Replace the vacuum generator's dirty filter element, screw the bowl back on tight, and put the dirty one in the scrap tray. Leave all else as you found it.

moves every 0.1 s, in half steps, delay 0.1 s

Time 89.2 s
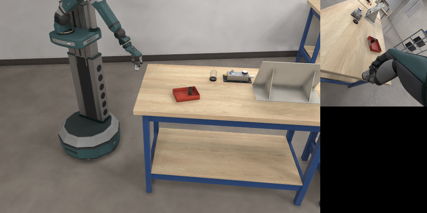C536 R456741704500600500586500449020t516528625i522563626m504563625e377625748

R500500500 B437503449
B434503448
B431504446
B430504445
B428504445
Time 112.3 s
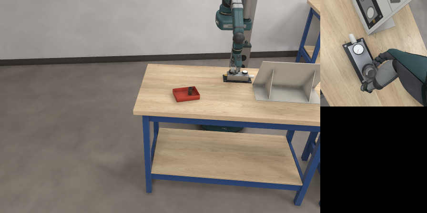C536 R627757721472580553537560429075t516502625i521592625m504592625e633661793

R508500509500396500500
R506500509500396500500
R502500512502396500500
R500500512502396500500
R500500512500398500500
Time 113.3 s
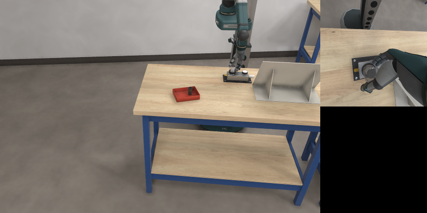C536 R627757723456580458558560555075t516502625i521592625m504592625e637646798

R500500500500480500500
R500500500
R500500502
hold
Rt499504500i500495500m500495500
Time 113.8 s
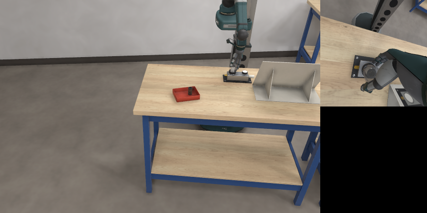C536 R627757723462580453550560562075t516502625i521592625m504592625e636646799

hold
Ri500495500m500495500
Rt500503500i500495500m500495500
Rt500504500i500495500m500495500
Rt500499500i501500500m500495500
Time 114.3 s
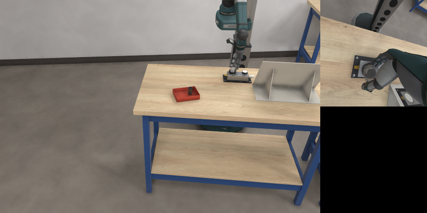C536 R627757723462580453550560562064t515506625i521585625m504584625e636646799

R500498500500502500500t501500500i500499500m500499500
R500498500500514500500t500506500i500496500m500498500
R502500498500528500500t500508500i500494500
R503500495500552500500i500496500
R505500493500576500500t501508500i500495500m500495500
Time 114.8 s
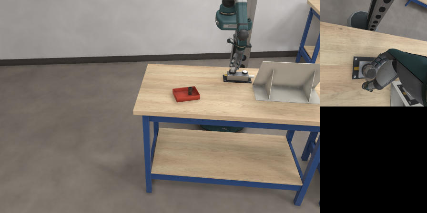C536 R627757723453580463563560550061t514507624i521583625m504584625e637647798

R505502491498590500500t502510500i500495500
R505502491498598500500t502511500i500494500m500494499
R500502490498602500500t502512500m500494499
R498502490498602500500t503514500i499494500
R496502490498604500500t503515499m501493499
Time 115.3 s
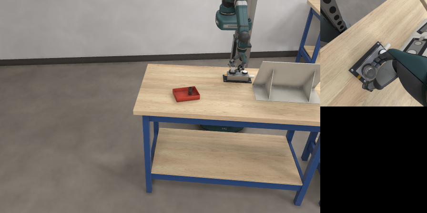C536 R627757722442580515577560481060t514507625i521581626m503583626e636656795

R494502491500604500500t503516499i499493499
R493502493500604500500t503517499i500492499
R493502495500606500500
R493502495500606500500
R491502497500606500500
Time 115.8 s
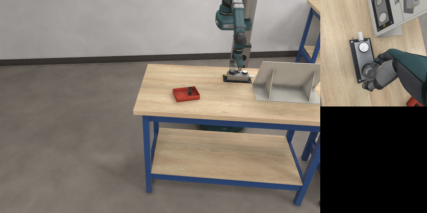C536 R627757721480580556526560424059t514508625i521581625m504583625e632661793

R492502499502606500500
R492502501502606500500
R492502503502604500500
R493502505502604500500
R495502507502604500500
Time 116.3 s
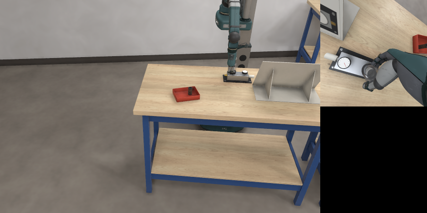C536 R626757721537580547451559436059t513508624i521581625m504583625e628656795

R495502509502604500500t506517499m501492499
R498502511502602500500
R500502510502600500500
R504504510502598500500
R504504510502598500500
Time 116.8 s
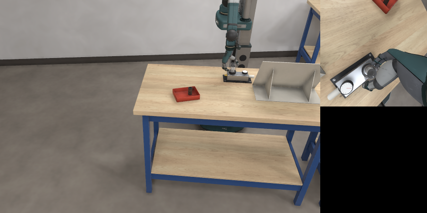C536 R625757722560580496420560503059t515509625i521582625m503584625e627647799

R505504507502596500500
R507504507502596500500
R509504507502596500500
R509504505500594500500
R509504503500588500500
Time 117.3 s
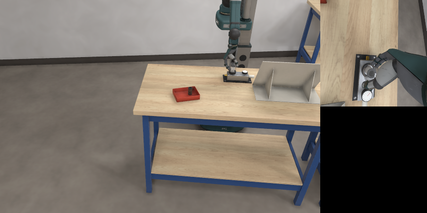C536 R626757723535580452453560565059t517509625i521582625m504584626e631642801

R508502501498580500500t501515499i499491500
R506502501498562500500
R504502499498540500500
R502504500498520500500
hold
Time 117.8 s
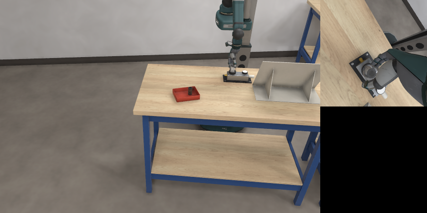C536 R626757723508581441490559580059t516509625i521581626m504583626e633642800

hold
Rt500512499i499494499m500494499
Rt500504500i500498500m500498500
Rt500499500i500501500m500501500
Rt500497500i500504500m500504500
Rt500496500i500506500m500506500
R500502498498498500500t500494500i500512500m500508500
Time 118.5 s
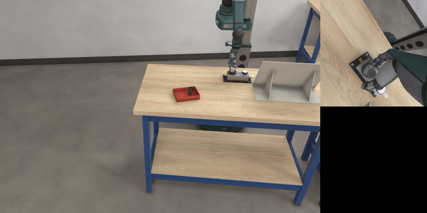C536 R626757723508580441490559580065t516505624i521583625m503586626e633642800

R498502498498486500500i500512500
R496498499498470500500t499499500i500507500
R494498499500448500500i500499500m501501500
R493500497500428500500
R493500495500414500500
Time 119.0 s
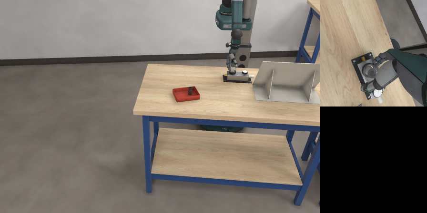C536 R626757723529580448462560570075t515502624i521592625m504592626e631643800

R493500493500408500500
R493500493498406500500
R495500493498404500500
R496498490500404500500
R498500490500402500500
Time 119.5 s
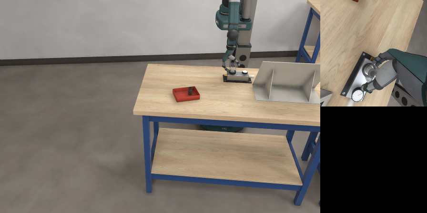C536 R626757722559580489421560515075t515502624i521591625m504592626e628647799

R500500490500400500500
R504500489498400500500
R507500491498400500500
R507500493500400500500
R507498493500398500500
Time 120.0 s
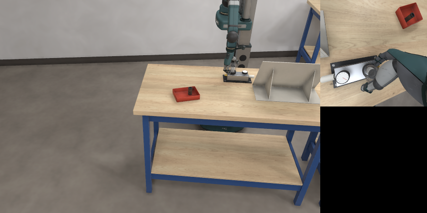C536 R626757721544580542442560445075t515502624i521591625m504592626e627655795

R509500494500396500500
R512500498500394500500
R512500500500394500500
R512498500498394500500
R511500504500396500500
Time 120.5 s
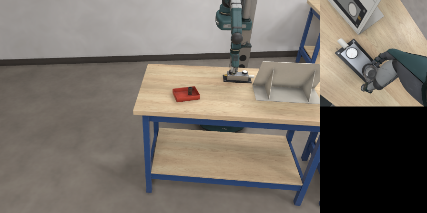C536 R627757721489580559515560421075t515502624i521591625m504592626e631661793

R511500506500394500500
R509500509500394500500
R508500511500394500500
R506500511500396500500
R502498512502398500500
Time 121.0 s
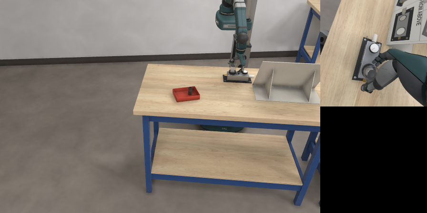C536 R628757722444580522574560469075t515502624i521591625m504592626e636657794

R500498512502398500500
R500500510500398500500
R498500511500400500500
R496500511500406500500
R493500509500416500500
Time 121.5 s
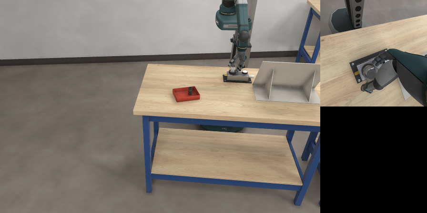C536 R627757723449580468568560542075t515502624i521591625m504592626e637648797

R495498505500436500500
R496498503502458500500
R498500500502480500500
hold
hold
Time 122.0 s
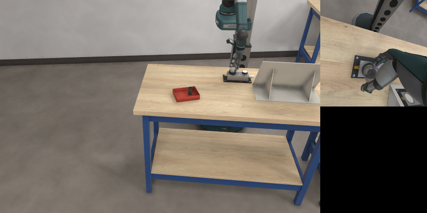C536 R627757723462580453550560563075t515502624i521591625m504592626e636646799

hold
Rt500505500i500495500m500495500
hold
Rt500505500i500495500m500495500
Rt500504500i500495500m500495500
Rt500499500i500499500m500495500
R500498500500502500500i500501500m500499500
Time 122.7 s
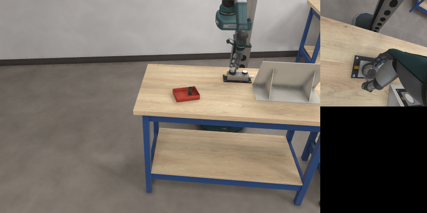C536 R627757723462580454550560563065t515506624i521586625m504585626e636646798

R502498500500514500500t500506500i500496500m500499499
R504498497498530500500t500508500i500495500m500498499
R503500495498554500500t500508500i500495500
R505500493500576500500t501509500i500495500m500496500
R505500491500590500500t501510500i500494500
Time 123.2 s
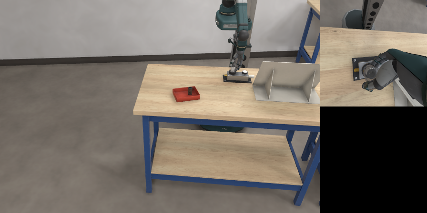C536 R627757722447580471570560539062t514508624i521584625m504585625e637649797

R505502491498596500500t502511500m500495500
R502502489498600500500t502512500i499494500m500494500
R498502490498602500500t502514499m500494499
R496502490498604500500t502515499
R496502490500604500500t502516499i500494500m500493499
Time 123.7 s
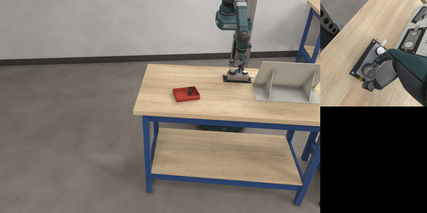C536 R627757722446580526572560466060t514508624i521582625m504585625e636658794

R494502491500604500500
R493502493500606500500t503517499i500493500
R491502495500606500500
R491502497500606500500
R490502500500606500500
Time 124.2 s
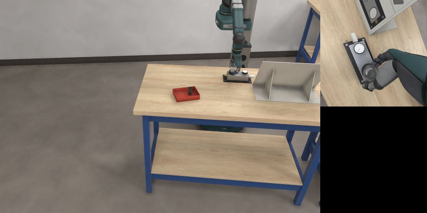C536 R627757721492580559511559420060t514508624i521582626m504584625e631661793

R490502502502606500500
R490502504502606500500
R493502505502606500500
R493502507502604500500
R495504509502602500500
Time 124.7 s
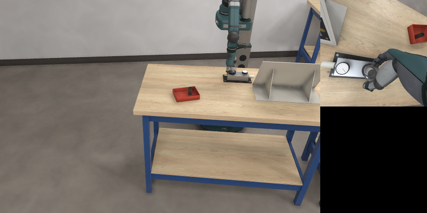C536 R626757721545581538440559447060t513509624i521582626m504585625e627654796

R498504511504602499500
R500504512504600499500t506516499i500493499m500492499
R502504512502598500500
R504504512502598500500
R506504509504598499500
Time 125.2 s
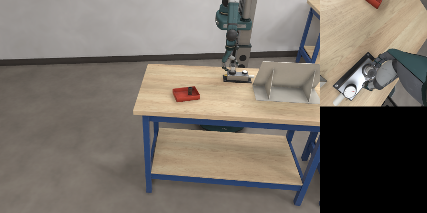C536 R625757722559580486422560517060t516509624i521583625m504585625e628646799

R508504509502596500500
R507504507502594500500t502516499
R509504505500594500500
R511504504500590500500
R509504503500580500500
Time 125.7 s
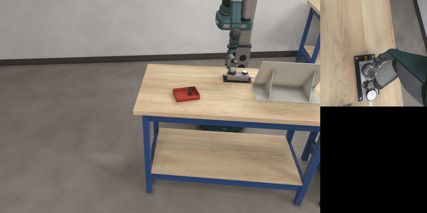C536 R626757723527580447464560572060t516509625i521583625m504585625e631642800

R508504501498560500500
R506502499498540500500t500516499
R502502500498520500500
hold
hold
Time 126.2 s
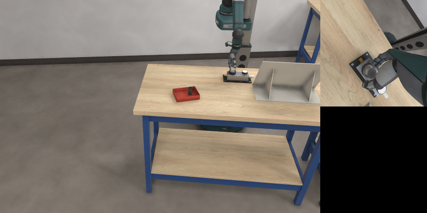C536 R626757723508581442490559580059t516509624i521582625m504585625e633643800

Rt500512499i500494500m500494499
R500504500t500504500i500498500m500498500
Rt500499500i500501500m500501500
Rt500497500i500504500m500504500
Rt500496500i500506500m500506500
R500502498498498500500t500494500i500511500m500506500
R498502498498486500500i500511500
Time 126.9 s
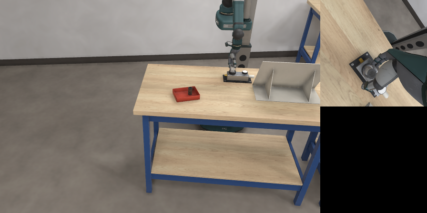C536 R626758723508580441490559580070t516504624i521588625m504590625e633643800

R496500499498468500500t500498500i500506500
R494498499500446500500i500499500
R493500497500428500500
R493500495500416500500
R493500493500408500500
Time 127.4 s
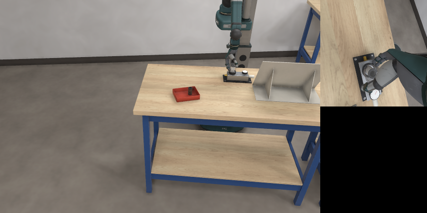C536 R626758722538580454450560563075t516502624i521592625m504591625e630643800

R493500493498406500500
R495500493498404500500
R498498490500404500500
R500500490500404500500
R500500490500402500500
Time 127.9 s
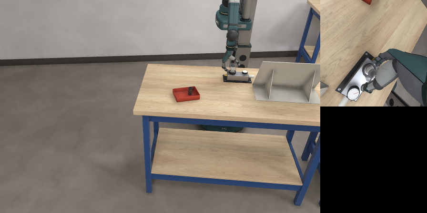C536 R626758722560580501420560500075t516502624i521592625m504591625e627649798

R502500489498400500500
R505500491498398500500
R507500493500398500500
R509500492500396500500
R511500494500396500500
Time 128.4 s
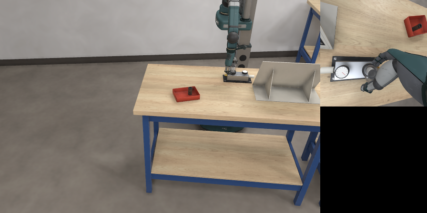C536 R626758721534580550455560434075t516502624i521592625m504591625e628658795

R512500498500396500500
R512500500500396500500
R511498502500394500500
R511500504500394500500
R511500506500394500500
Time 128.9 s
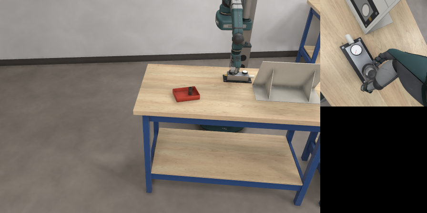C536 R627758721477580556531560426075t516502624i521592625m504591625e632662793

R509498509500394500500
R506498509500394500500
R504500512500396500500
R504500512500398500500
R502500512500396500500
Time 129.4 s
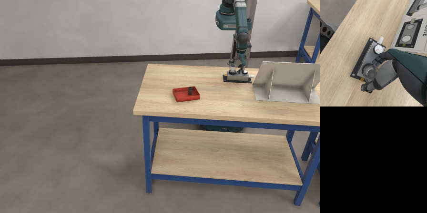C536 R627758722441580511579560485075t516502624i521592625m504591625e636656795

R500500512500398500500
R496498511502400500500
R494498511502400500500
R493500509500402500500
R493500507500408500500
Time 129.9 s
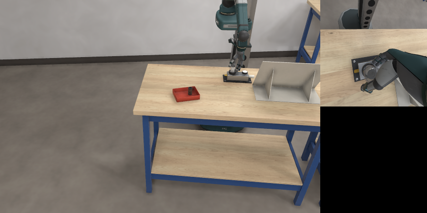C536 R627758723457580458558560555075t516502624i521592625m504591625e637647798

R493500505500418500500
R494500503500438500500
R496498503502460500500
R498498500500480500500
R498500500500494500500
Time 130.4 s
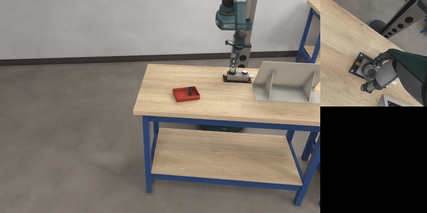C536 R627758723482580443523560576075t516502624i521592625m504591625e635644800

hold
hold
Rt500505500i500494500m500495500
hold
Ri500494500m500495500
Rt499505500i500494500m500495500
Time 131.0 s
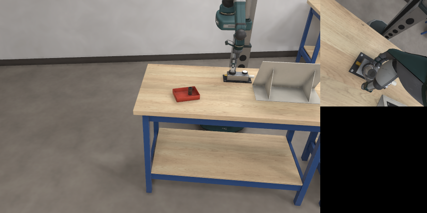C536 R627758723483580443523560577066t516506624i521586625m504586625e635644800

Rt499500500i500499500m500495500
R500498500500502500500m500495500
R502500500500514500500t500507500i500495500m500498500
R504500499500530500500t501521499i500486500m501494499
R506500497498556500500t502533495i499479498m501490498
R507500495498578500500t502535493i499480497m500487497
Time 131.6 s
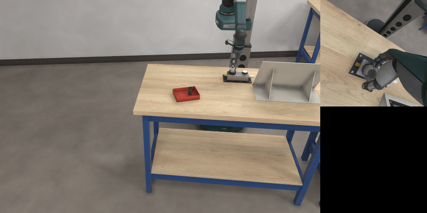C536 R627757723473580447535560572060t515508625i521582626m504584625e636645799

R509502492498592500500t503535493i499478496m500485497
R509502492498600500500i499477496
R507502491496604501500
R504502489496604501500
R502504489496606501500
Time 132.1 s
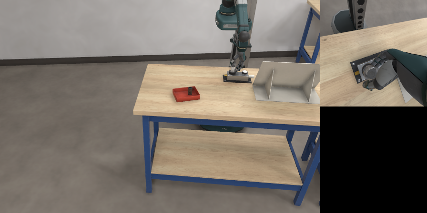C536 R627757722441580489578560518059t515510624i521583626m503585625e637654795

R502504489496606501500
R498504490496606501500
R496502490498608500500
R494502491500610500500
R493502493500610500500
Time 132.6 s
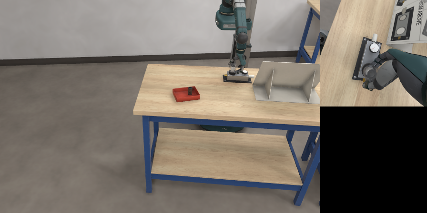C536 R627757721458580543556560443059t514509624i521583625m503584625e634661793

R491502495502610500500
R491502497502610500500
R490504500504610499500
R490502502504610499500
R490502504504610499500
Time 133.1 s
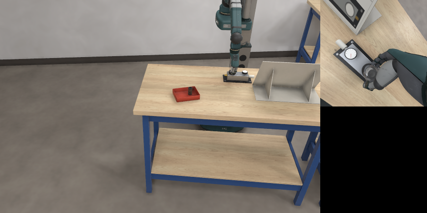C536 R626757721515581557480559422058t514509624i521582625m503584625e629658794

R493504507504608499500
R493504509506608497500
R494504511506606497500t506534493
R498504511506604497500
R500504512506602497500
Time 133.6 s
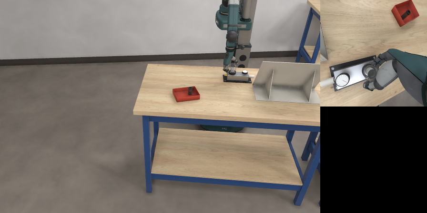C536 R626757722557581516424559474059t514510624i521582625m503584625e627649798

R502504510506596497500
R503504508506584499500
R505504505504566499500
R505504505502550500500
R505504503500542500500
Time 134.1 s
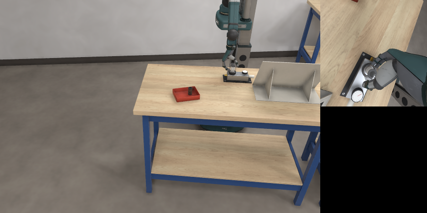C536 R626757722554580473428560535059t515510624i521583625m503584625e628645800

R505504503500538500500
R505504503500536500500
R505504503498536500500
R505504503498532500500
R505504503498526500500
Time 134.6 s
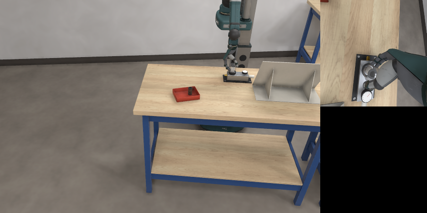C536 R626757723542580457445560558059t513510624i522583625m504585625e630644800

R504504501498516500500
hold
hold
R502504502496512501500
R504504501496522501500t507533493
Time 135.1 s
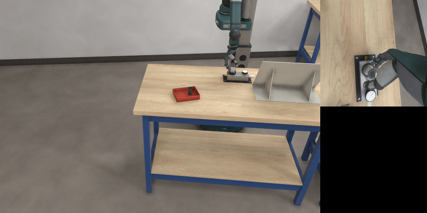C536 R626757723537581454451559564058t513510624i522583625m504585625e630643800

R505504503496526501500
R507504503496526501500
Rt512534494m499483497
R504504501496508501500
Rt515534493
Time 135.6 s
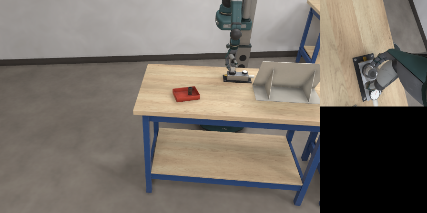C536 R626757723529581448462559571059t509510624i524582625m506586625e631643800

hold
Rt510526496i497483497m499487498
Rt501509500i499494500m499496500
Rt497499500i500501500m500501500
Rt497497500i500504500m500504500
Rt498496500i500506500m500506500
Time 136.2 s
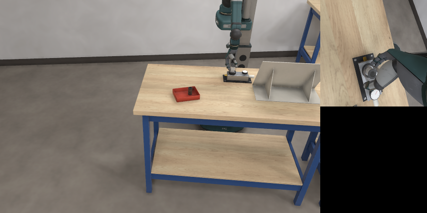C536 R626758723528580448463560571062t511508624i524582625m506586625e631643800

Rt502484499i499518500m499516500
R502504502t503486499i498519499m499512500
R500502500500500500500t504491500i497515498m499506500
R500498502i498503500m499500500
R500484502t502501501i499498501
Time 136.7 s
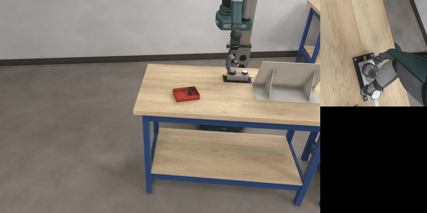C536 R626758722528580447463560571093t513493624i522603624m505600625e631643800

R500468500i500496501
R500444500
R500424502
R501412508
R501414516
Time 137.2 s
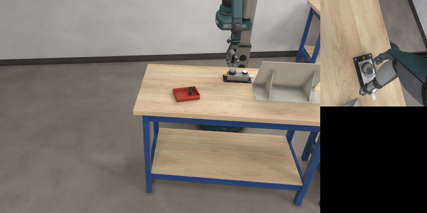C536 R626744723528580447463560571090t515494625i521599626m505600625e632633806

R502430538
R503446556
R504462552
R504478536
R501492516
